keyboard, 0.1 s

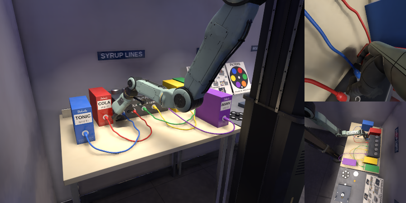R -176 463 1072, 3 73 68, -86 37 -36, 29, tips 22 23 128, 22 90 130, 8 52 90, -14 49 79. Base. Camera 1364, 0 33 94, 100 1 0

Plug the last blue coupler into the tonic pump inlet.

> d2 r9 s3
